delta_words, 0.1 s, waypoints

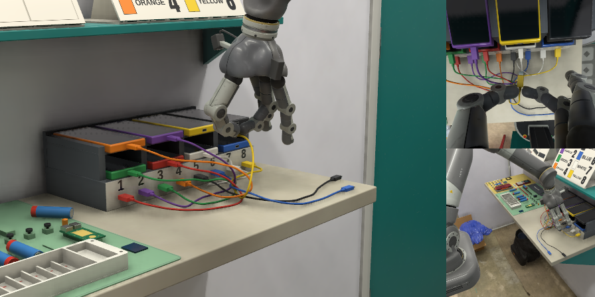R 25 243 1219, -18 97 17, 76 3 65, 4, tips 0 -15 159, 30 96 176, 0 12 160, -30 94 177. Camera 352, 0 22 98, 100 1 0

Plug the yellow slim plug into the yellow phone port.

R left 30 down 4 away 28 cw 1 close 3t500513492i500500500m500481488r500500500
